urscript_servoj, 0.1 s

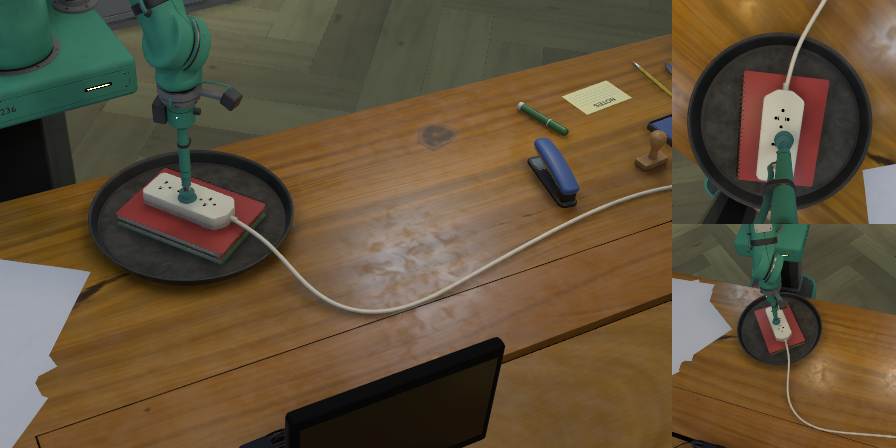R joints -19 12 31 102 -11 42 140, 493 152 51, 0 0 -100, 75 -66 0, 40. Torso joints 530. Camera 1750 -346 1148, -64 41 -65, 51 86 4
servoj([-0.3369, 0.2010, 0.5416, 1.7745, -0.1883, 0.7264, 2.4452])
rq_move(0)
set_torso([0.530])

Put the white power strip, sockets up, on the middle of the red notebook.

servoj([-0.3324, 0.1854, 0.5329, 1.7809, -0.1801, 0.7465, 2.4328])
